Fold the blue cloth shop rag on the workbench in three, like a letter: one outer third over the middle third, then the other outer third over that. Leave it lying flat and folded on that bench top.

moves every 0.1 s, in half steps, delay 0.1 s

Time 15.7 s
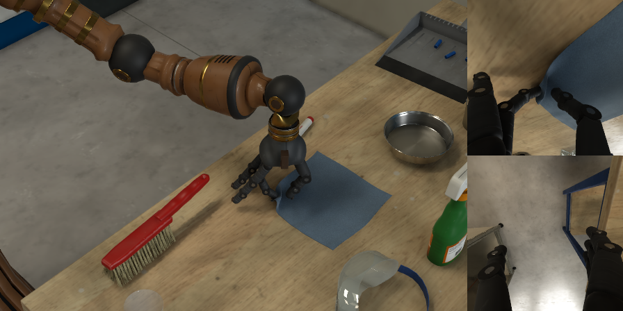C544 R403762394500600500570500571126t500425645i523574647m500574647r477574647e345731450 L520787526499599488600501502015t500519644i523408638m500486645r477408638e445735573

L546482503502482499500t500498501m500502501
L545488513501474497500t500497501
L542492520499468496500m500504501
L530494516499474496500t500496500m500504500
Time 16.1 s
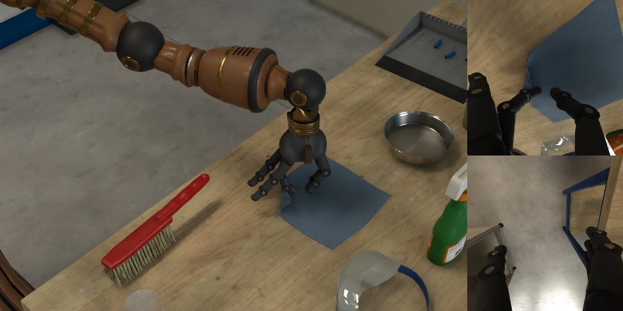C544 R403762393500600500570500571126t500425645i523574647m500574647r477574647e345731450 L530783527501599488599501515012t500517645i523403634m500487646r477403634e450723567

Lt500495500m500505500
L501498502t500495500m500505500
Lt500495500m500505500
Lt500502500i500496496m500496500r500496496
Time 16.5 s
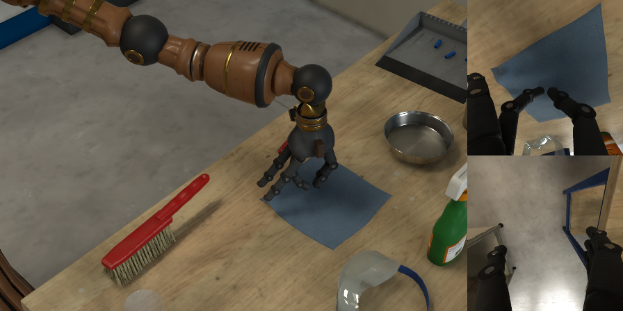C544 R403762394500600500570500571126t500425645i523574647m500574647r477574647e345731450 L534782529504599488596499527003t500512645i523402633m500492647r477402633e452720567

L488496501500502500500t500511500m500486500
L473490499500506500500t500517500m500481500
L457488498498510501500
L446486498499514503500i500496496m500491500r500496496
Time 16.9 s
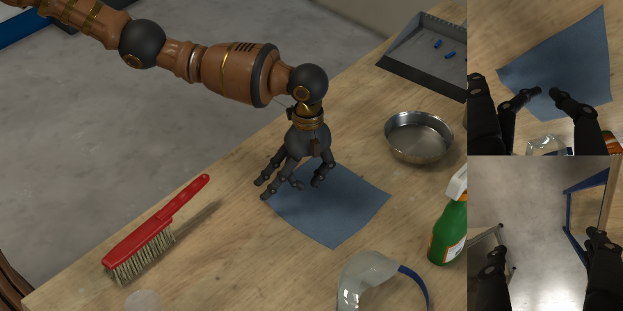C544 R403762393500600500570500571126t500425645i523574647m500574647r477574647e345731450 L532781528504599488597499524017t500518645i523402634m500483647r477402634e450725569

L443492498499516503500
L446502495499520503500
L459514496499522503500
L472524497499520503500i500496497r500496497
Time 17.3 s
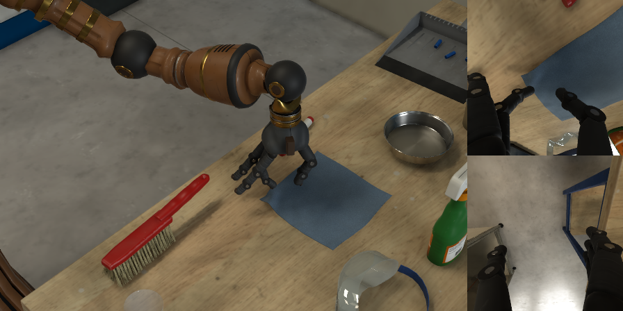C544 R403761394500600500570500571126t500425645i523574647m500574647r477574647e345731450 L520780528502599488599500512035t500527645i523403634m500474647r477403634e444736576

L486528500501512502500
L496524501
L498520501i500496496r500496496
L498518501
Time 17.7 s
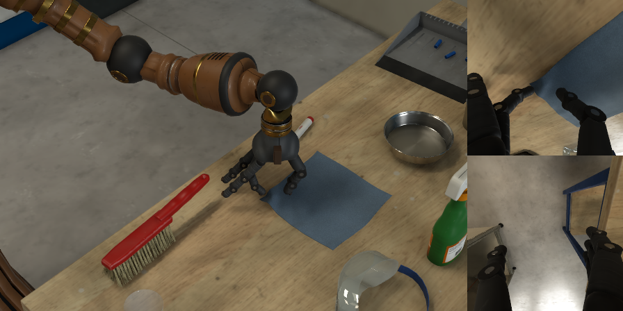C544 R403762393500600500570500571126t500425645i523574647m500574647r477574647e345731450 L516786527500599488600501502035t500527645i523401632m500474647r477401632e442739576

L500514500i500496497r500496497
L500508500500502500500
L500506500
Li500499499r500499499
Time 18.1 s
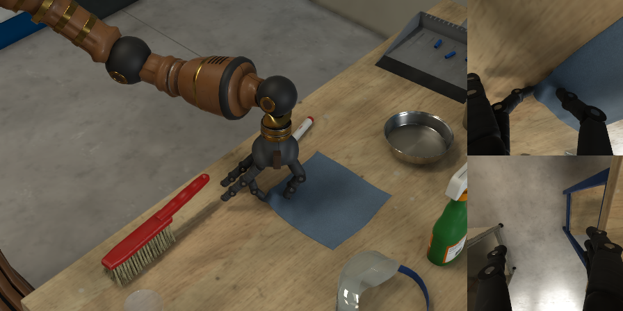C544 R403761394500600500570500571126t500425645i523574647m500574647r477574647e345731450 L516788527500599488600501502035t500527645i523399630m500474647r477399630e442740576

hold
hold
Lt500496500m500505500
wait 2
Lt500496500m500505500
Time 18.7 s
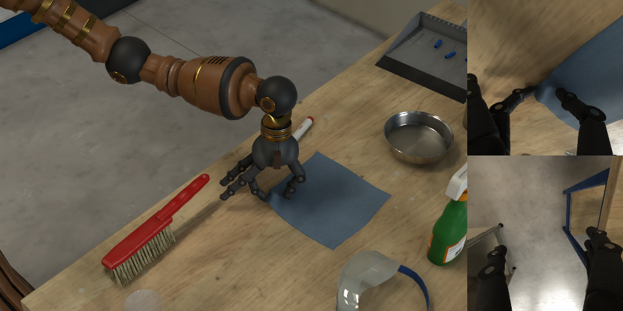C544 R403761394500600500570500571126t500425645i523574647m500574647r477574647e345731450 L516788527500599488600501502031t500526645i523398629m500477646r477398629e442740576

Lt500496500m500504500
Lt500496500m500504500
Lt500495500m500504500
Lm500504500
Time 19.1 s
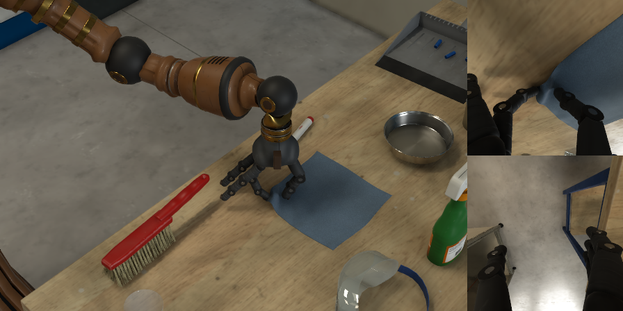C544 R403761394500600500570500571126t500425645i523574647m500574647r477574647e345731450 L516788527500599488600500502024t500523645i523398629m500482646r477398629e442740576

Lt500495500m500504500
Lt500495500m500504500
Lt500495500m500504500
Lt500495500m500504500
Lt500495500m500504500
Lt500494500m500504501
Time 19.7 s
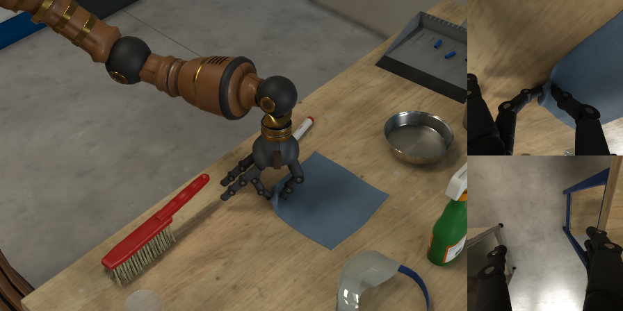C544 R403761394500600500570500571126t500425645i523574647m500574647r477574647e345731450 L516788527500599488600500502013t500519645i523398629m500488646r477398629e442740576

Lm500504500
Lt500494500m500505500
Lt500494500m500506500
Lt500494499
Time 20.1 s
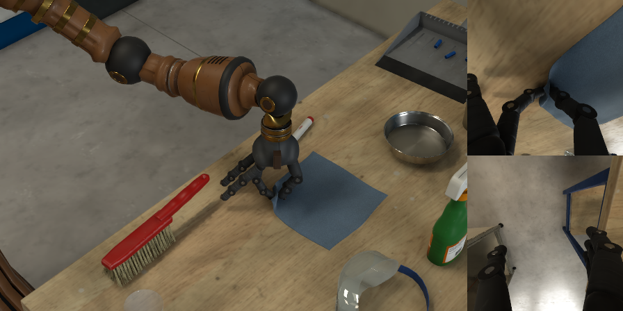C544 R403761394500600500570500571126t500425645i523574647m500574647r477574647e345731450 L516788527500599488600500502004t500515646i523398629m500493647r477398629e442740576

Lt500493499m500505500
Lt500493499m500505499
Lt500495499m500502499
Lt500494498i500501501m500508497r500501501
Lt500491496i500505505m500513494r500505505
Li500506505r500506505
Li500506505r500506505
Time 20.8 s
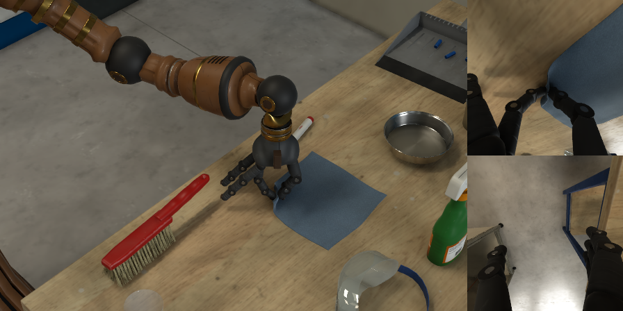C544 R403761394500600500570500571126t500425645i523574647m500574647r477574647e345731450 L516788527500599488600500502000t500513646i523398630m500495648r477398630e442740576

Lt500490496i500508506r500508506
Li500505504r500505504
hold
Li500501501r500501501
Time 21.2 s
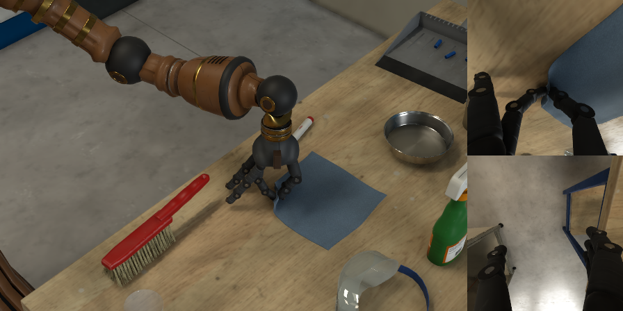C544 R403761394500600500570500571126t500425645i523574647m500574647r477574647e345731450 L516788527500599488600500502000t500513646i523411640m500496647r477411640e442740576

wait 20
L503498501
L507486500499498503500
L522476500500496500500
L536474503500492500500t500491497m500511495
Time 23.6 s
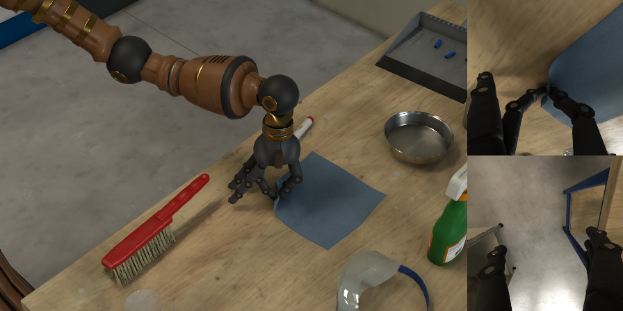C544 R403762394500600500570500571126t500425645i523574647m500574647r477574647e345731450 L517787527499599488600501502000t500513646i523412641m500496647r477412641e443739576

L541480506499484498500t500493498i500497498m500508497r500497498
L543488510499476496500t500494498i500495497r500495497
L539492515501470494500i500494496r500494496
L534492518499468496500i500495496r500495496
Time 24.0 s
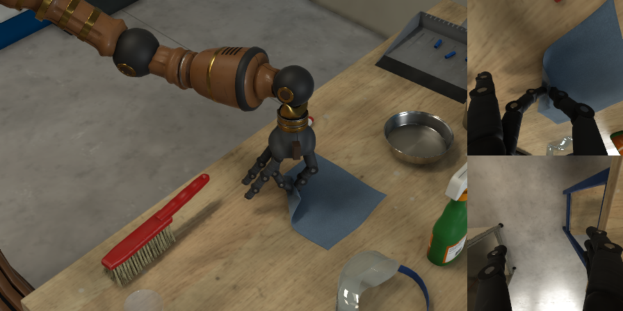C544 R403761393500600500570500571126t500425645i523574647m500574647r477574647e345731450 L525783528502599488599500514000t500513646i523410640m500495648r477410640e447732573

L528494517499470496500
L524494518499470496500i500497498r500497498
L520498518498468494500i500501500r500501500
L520498518497468495500
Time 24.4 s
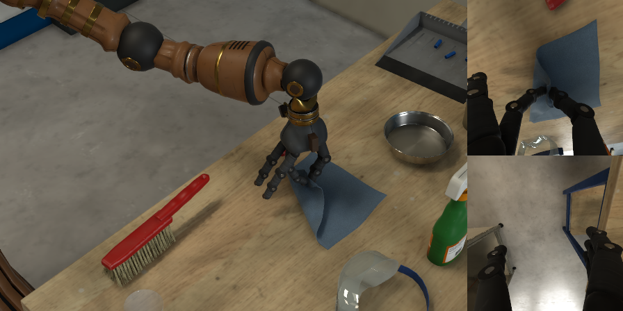C544 R403762393500600500570500571126t500425645i523574647m500574647r477574647e345731450 L532782532508599489593497537000t500513646i523406636m500495648r477406636e449728573

L518498517497468495500i500501501r500501501
L516496513497468495500i500502501r500502501
L512498511497470495500
L508496512497470495500i500501500r500501500
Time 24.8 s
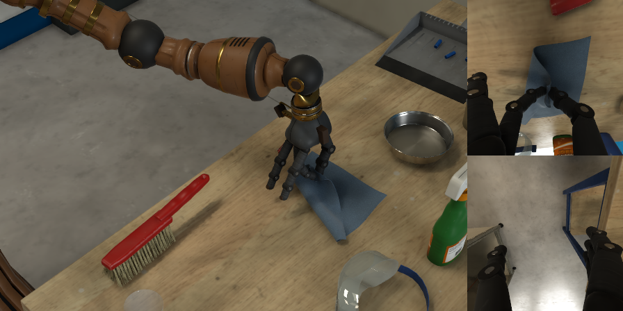C544 R403762394500600500570500571126t500425645i523574647m500574647r477574647e345731450 L537781536514598489580495559000t500513646i523406637m500495648r477406637e449729575

L502496511495472496500i500501500r500501500
L500498510494476499500
L498498508496480501500
L499498506497484502500
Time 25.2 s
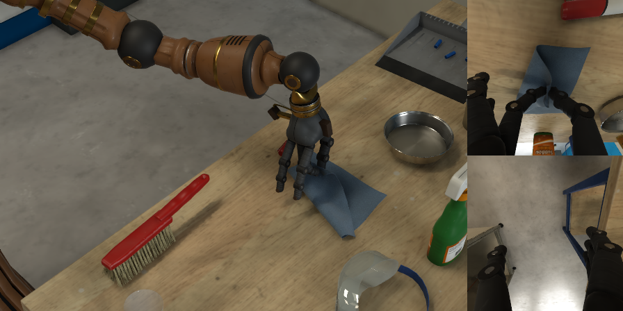C544 R403762394500600500570500571126t500425645i523574647m500574647r477574647e345731450 L538781538519598489566495575000t500513646i523410638m500495648r477410638e448731578

L499498503498492501500
L498498501500498500500
hold
hold
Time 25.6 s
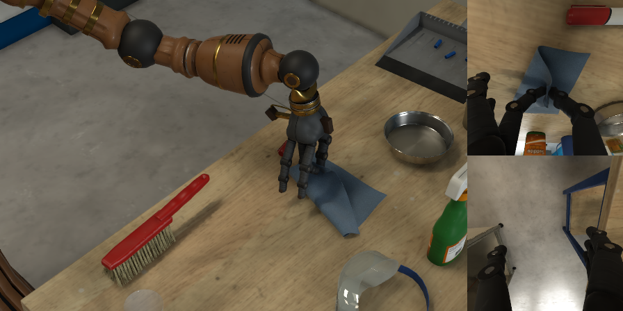C544 R403762393500600500570500571126t500425645i523574647m500574647r477574647e345731450 L538780539519598489560497580000t500513646i523410638m500495648r477410638e448732579

hold
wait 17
L496498501498492501500
L490498500497484502500
L487498499497478502500
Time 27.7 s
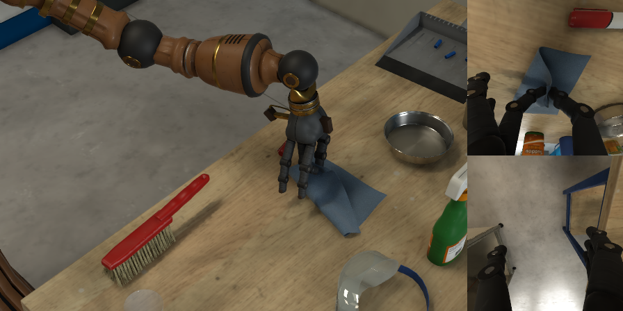C544 R403762393500600500570500571126t500425645i523574647m500574647r477574647e345731450 L537780539519598489556498583000t500513646i523410638m500495648r477410638e448732580

L484498498494472502500
L482498498494470502500
L480498499495472503500
L480500499493472504500
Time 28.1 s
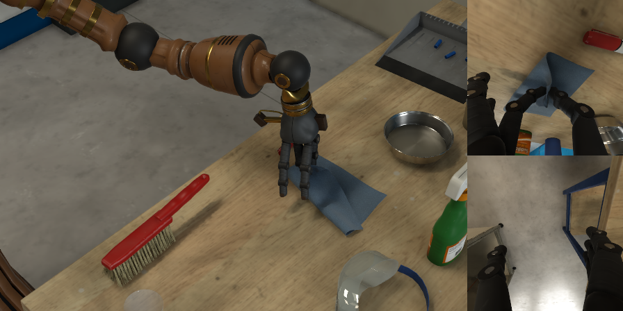C544 R403762394500600500570500571126t500425645i523574647m500574647r477574647e345731450 L533780538520597490538502593000t500513646i523410638m500495648r477410638e446735582

L482502498493470504500
L479504497495472503500
L479504495494472502500
L481512493494474502500
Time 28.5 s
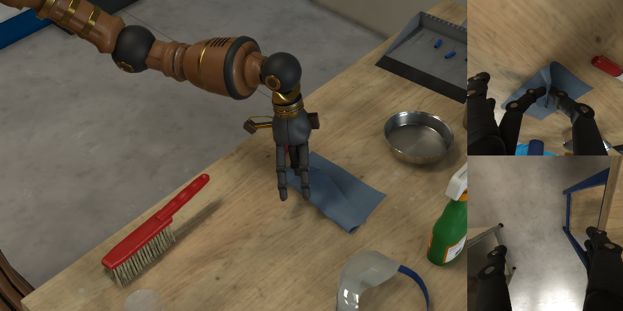C544 R403762393500600500570500571126t500425645i523574647m500574647r477574647e345731450 L529781538520598490516507598000t500513646i523410638m500495648r477410638e444738584

L483516492495478503500
L488520493497486502500
L495518496498494501500
L497512499
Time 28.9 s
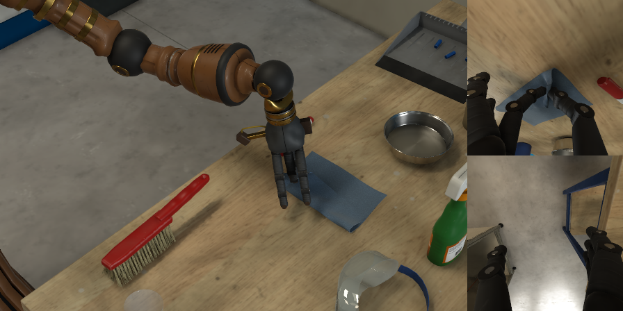C544 R403762393500600500570500571126t500425645i523574647m500574647r477574647e345731450 L526785536520597489502511599000t500513646i523410638m500495648r477410638e441741585

hold
hold
L500498500
hold
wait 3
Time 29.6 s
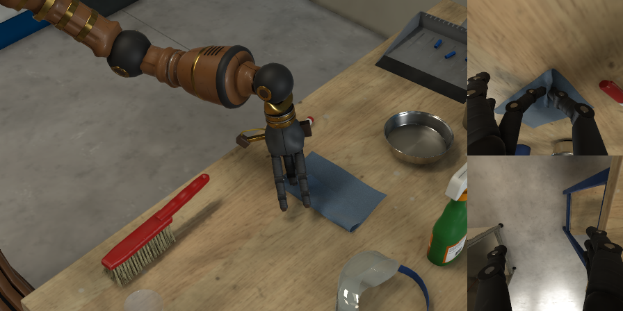C544 R403762393500600500570500571126t500425645i523574647m500574647r477574647e345731450 L526786536519597489502511599000t500513646i523410638m500495648r477410638e441742585

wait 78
L499500503t500495498i500499500m500507497r500499500
L499502503t500501499i500496498m500499498r500496498
L501504504t500510499i500491494m500486499r500491494
L500504507502502499500t500514499i500490492m500480499r500490492
L501502512504506499500t500514500i500492493m500481500r500492493
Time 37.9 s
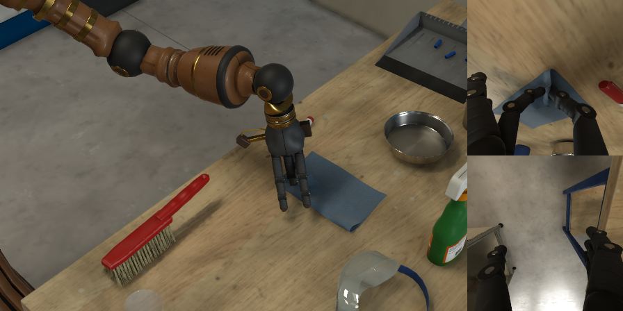C544 R403762393500600500570500571126t500425645i523574647m500574647r477574647e345731450 L526786537520597489502511599009t500516645i523404635m500490647r477404635e441742585

L501500516504508499500t500509500i500495496r500495496
L501500523504512499500
L500500529506516498500
L502498535506516498500
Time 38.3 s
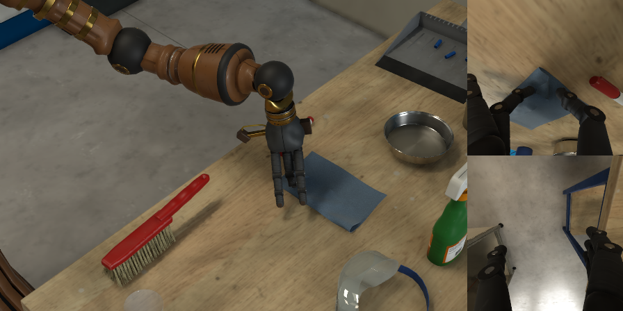C544 R403762393500600500570500571126t500425645i523574647m500574647r477574647e345731450 L526787541519598491510507599035t500527645i523397629m500474647r477397629e441742587

L503498537507514500500
L502498535507514500500
L502498532504512499500
L501500523504510499500
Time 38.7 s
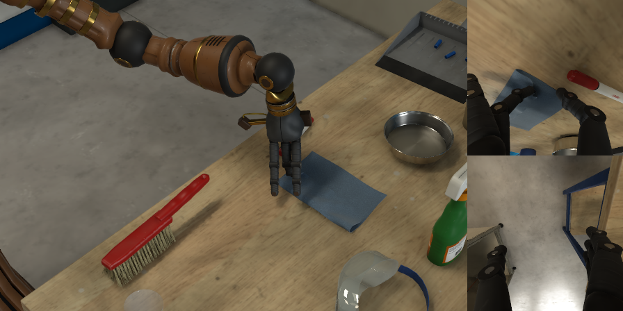C544 R403762393500600500570500571126t500425645i523574647m500574647r477574647e345731450 L527787549519598494521502598036t500528645i523397629m500474647r477397629e441741593

L500504517504508499500
L500506510
L501506504
hold
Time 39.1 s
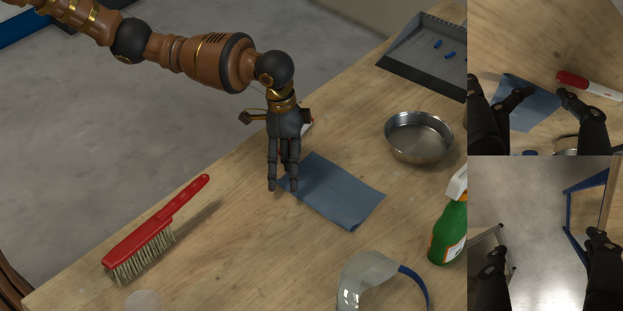C544 R403762394500600500570500571126t500425645i523574647m500574647r477574647e345731450 L527788552519598495526500597036t500528645i523397629m500474647r477397629e441741596

hold
L498492501
L501478502500498500500
L508456502499492503500
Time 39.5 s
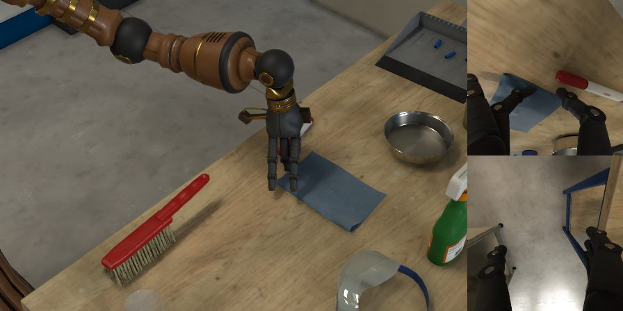C544 R403762393500600500570500571126t500425645i523574647m500574647r477574647e345731450 L527787552519598495525500597036t500528645i523397629m500474647r477397629e441741596

L516440502499484506500
L536444503500476507500
L552458506501470509500
L541480504500474507500
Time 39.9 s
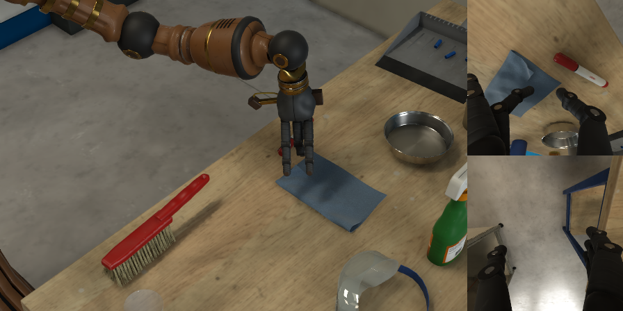C544 R403761394500600500570500571126t500425645i523574647m500574647r477574647e345731450 L533775553515599497511501599036t500528645i523397629m500474647r477397629e446735592

L520498501501482504500
L506504501499490503500
hold
L499498503
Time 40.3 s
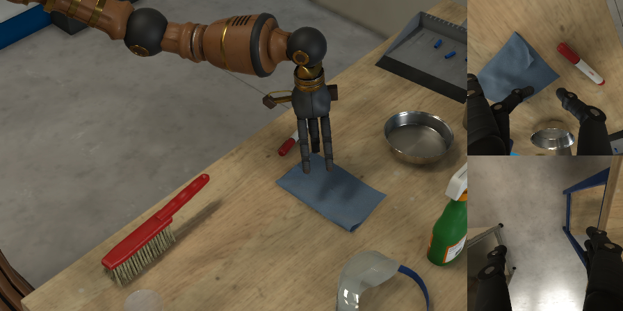C544 R403762393500600500570500571126t500425645i523574647m500574647r477574647e345731450 L537775553512599499499501600036t500528645i523397629m500474647r477397629e451728584

hold
hold
hold
hold
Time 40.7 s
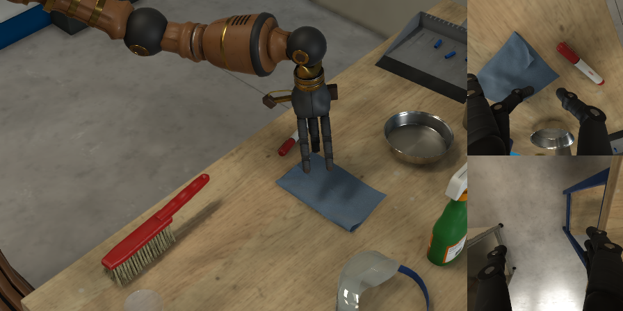C544 R403762393500600500570500571126t500425645i523574647m500574647r477574647e345731450 L537775554512599499499501600036t500528645i523397629m500474647r477397629e451728585

hold
L500510500
L501524502500498500500
L501534502
L500538500
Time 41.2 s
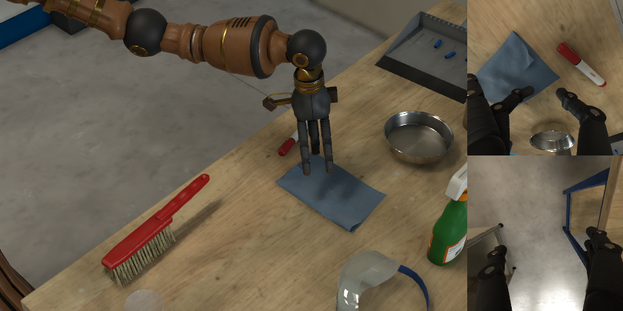C544 R403762394500600500570500571126t500425645i523574647m500574647r477574647e345731450 L537777554512599499498501600036t500528645i523397629m500474647r477397629e451728584

L500538500
L500532500
L500524500
L498520501
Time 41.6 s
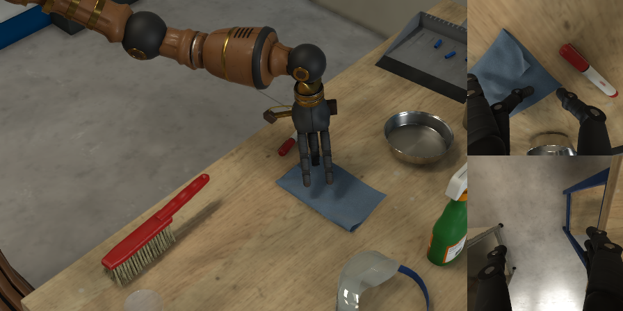C544 R403762394500600500570500571126t500425645i523574647m500574647r477574647e345731450 L538785554512599499498501600036t500528645i523397629m500474647r477397629e450729583

L498514501
L498510501
hold
hold
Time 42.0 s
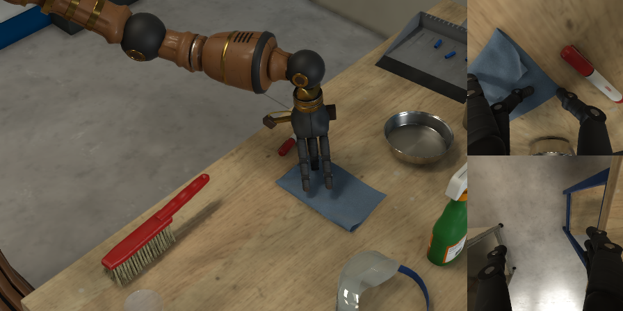C544 R403761394500600500570500571126t500425645i523574647m500574647r477574647e345731450 L538788554512599499498501600035t500527645i523397629m500474647r477397629e450730582

hold
Lt500495500m500505500
hold
Lm500505500
Lt500495500m500505500
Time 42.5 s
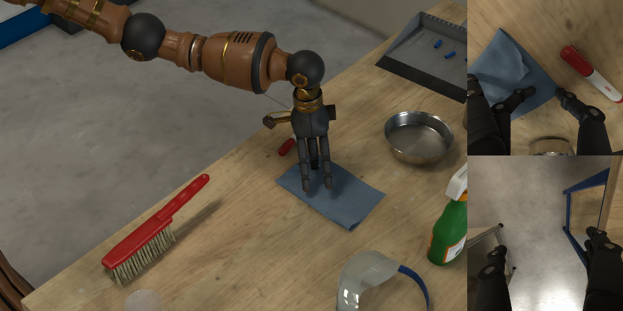C544 R402761394500600500570500571126t500425645i523574647m500574647r477574647e345731450 L538788554512599499498501600030t500525645i523397629m500477647r477397629e450730582

Lt500495500m500505500
Lm500505500
Lt500495500m500505500
Lt500495500m500505500
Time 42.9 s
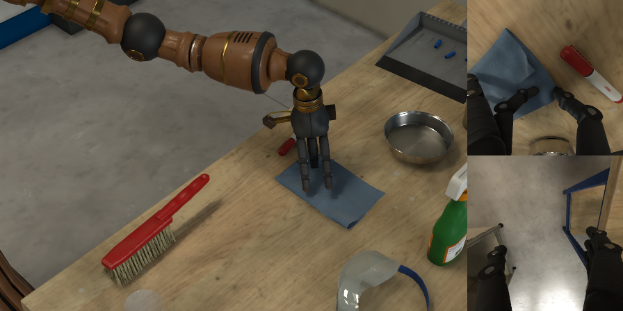C544 R402761394500600500570500571126t500425645i523574647m500574647r477574647e345731450 L538788554512599499498501600022t500522645i523397629m500482647r477397629e450730582

Lm500505500
Lt500495500m500505500
Lt500495500m500505500
Lm500505500
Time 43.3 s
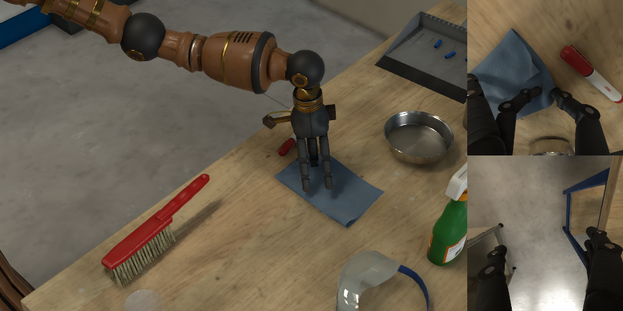C544 R402761394500600500570500571126t500425645i523574647m500574647r477574647e345731450 L538788554512599499498501600013t500518645i523397629m500488647r477397629e450730582

Lt500495500m500505500
Lt500495500m500506500
Lm500506500
Lt500495500m500506500
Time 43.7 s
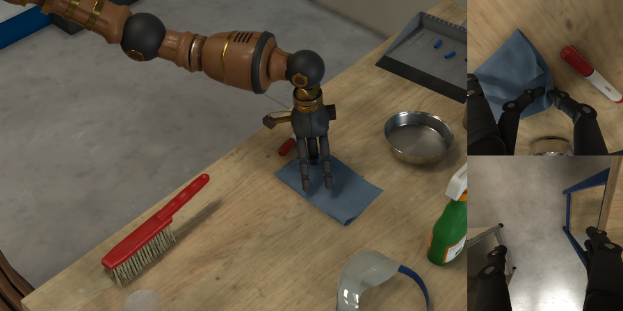C544 R402761394500600500570500571126t500425645i523574647m500574647r477574647e345731450 L538788554512599499498501600003t500514645i523397629m500493647r477397629e450730582

Lt500495500m500506500
Lt500495500
Lt500496498m500506497
Lt500492497i500503502m500512495r500503502
Lt500490496i500507506m500514493r500507506
hold
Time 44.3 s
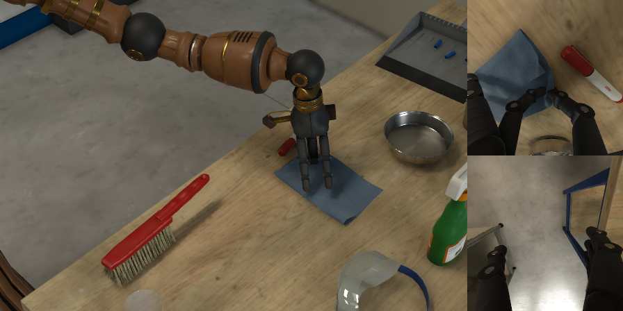C544 R402761394500600500570500571126t500425645i523574647m500574647r477574647e345731450 L538788554512599499498501600000t500513646i523399631m500495648r477399631e450730582

Li500506505r500506505
Li500506505r500506505
Li500506505r500506505
Li500506504r500506504
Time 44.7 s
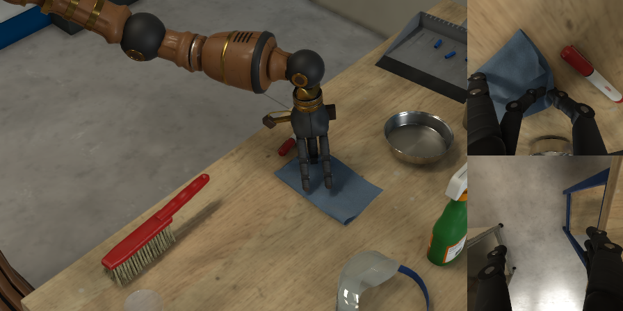C544 R402761394500600500570500571126t500425645i523574647m500574647r477574647e345731450 L538788554512599499498501600000t500513646i523406637m500495648r477406637e450730582

hold
Li500503502r500503502
Li500504502r500504502
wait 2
Li500504502r500504502
L499502498i500504502r500504502
L498490494i500504502r500504502
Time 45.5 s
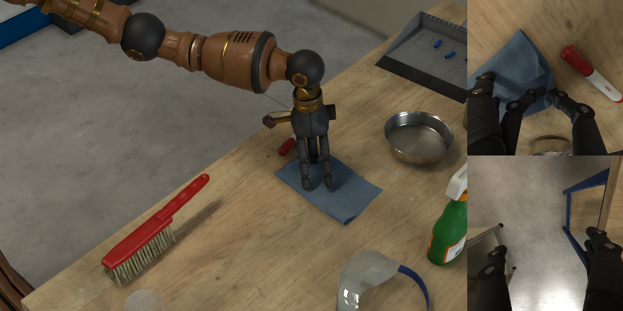C544 R402761394500600500570500571126t500425645i523574647m500574647r477574647e345731450 L538788554512599499498501600000t500513646i523416643m500496648r477416643e450730582

L495478482498506501500i500503501r500503501
L492472467498514501500t500492497m500512495
L489478455497520502500t500494498i500499499m500509496r500499499
L486484451495526503500i500495497r500495497
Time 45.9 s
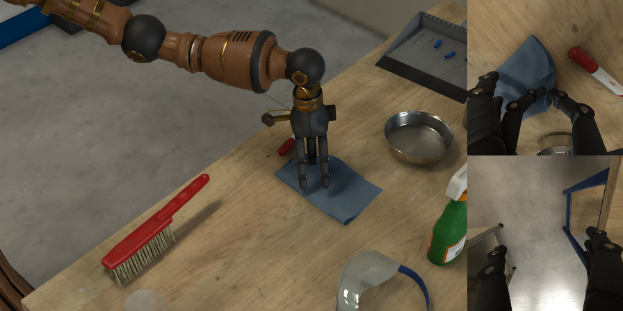C544 R403761394500600500570500571126t500425645i523574647m500574647r477574647e345731450 L536784548511599497505502600000t500513646i523420644m500495648r477420644e450730581

L485490457493532504500i500493496r500493496
L484494465493534504500i500493496r500493496
L481496472493534504500i500494497r500494497
L477494477492534503500
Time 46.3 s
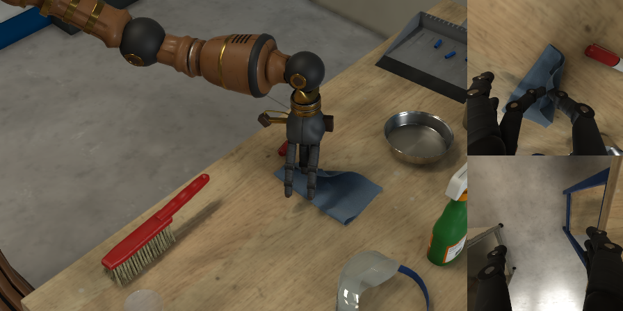C544 R403762393500600500570500571126t500425645i523574647m500574647r477574647e345731450 L533782539506599490529507595000t500513646i523413640m500495648r477413640e450729577

L477496480489534502500i500497499r500497499
L476496482489534502500i500499499r500499499
L477496484491534501500
L479498490491534501500
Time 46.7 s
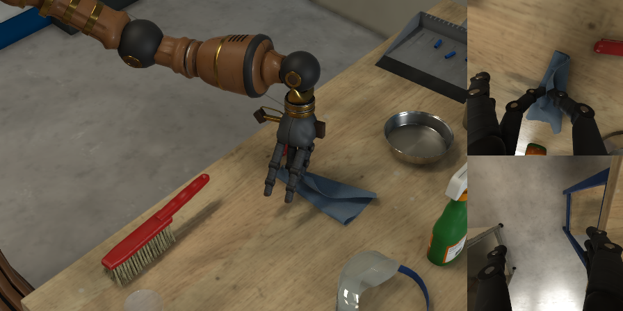C544 R403762394500600500570500571126t500425645i523574647m500574647r477574647e345731450 L528781534501598482553514583000t500513646i523410639m500495648r477410639e448731578

L481498496491534501500
L484498501493534497500r500499500
L486498505497534495500
L488498508498530494500
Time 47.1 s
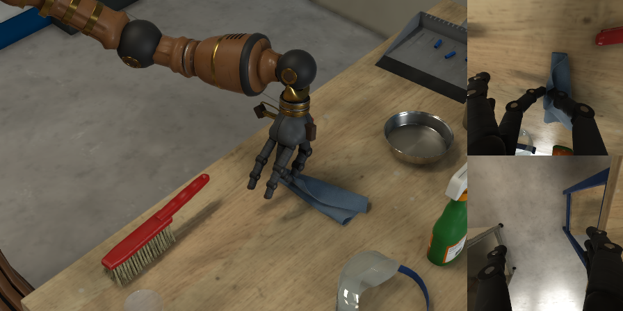C544 R403762393500600500570500571126t500425645i523574647m500574647r477574647e345731450 L524781533497597478574517566000t500513646i523410638m500495648r477409638e447733581

L493496507498526494500
L494498506499522496500
L496500505499514498500
hold
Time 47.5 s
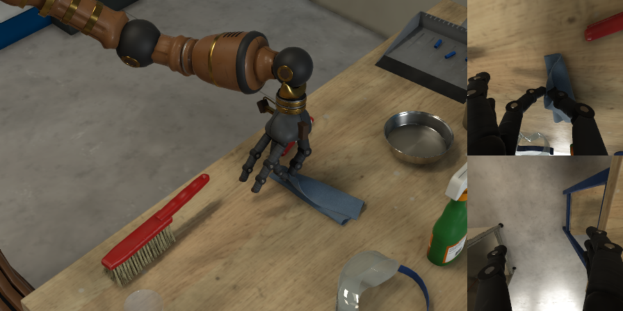C544 R403761394500600500570500571126t500425645i523574647m500574647r477574647e345731450 L522780535497597477585514550000t500513646i523410638m500495648r477409638e447734584

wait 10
L498498501
hold
hold
hold
L503498505501508497500
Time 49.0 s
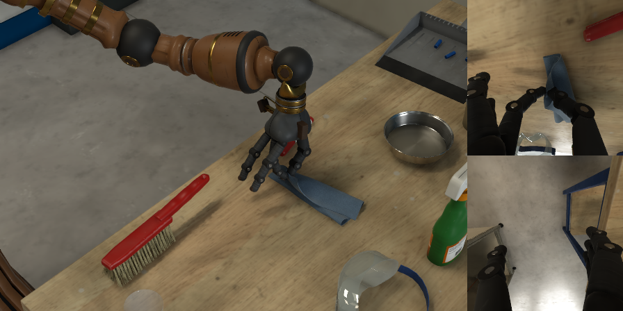C544 R403762394500600500570500571126t500425645i523574647m500574647r477574647e345731450 L522780535496597477586515550000t500513646i523410638m500495648r477409638e447734584

L507498510499518496500
L507498514498526494500
L506498520500530493500
L504502524500530493500
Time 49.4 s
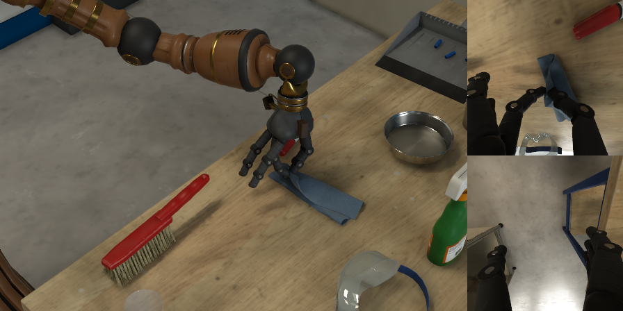C544 R403762393500600500570500571126t500425645i523574647m500574647r477574647e345731450 L523780537497597477591512538000t500513646i523410638m500495648r477409638e447734585

L501506523500530493500
L500510522500530493500
L501514519498526494500
L499518513499520496500
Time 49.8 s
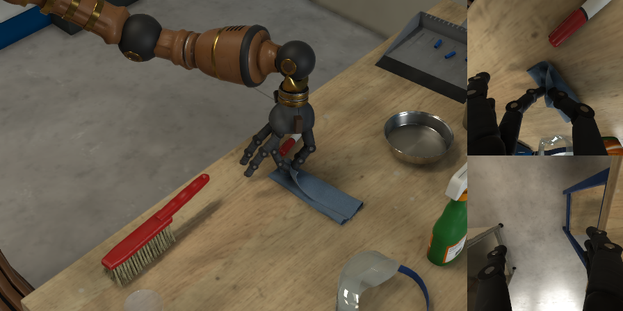C544 R403762394500600500570500571126t500425645i523574647m500574647r477574647e345731450 L524782542497597478598507516000t500513646i523410638m500495648r477409638e447734588

L500518507499516496500
L499510503501510497500
hold
hold
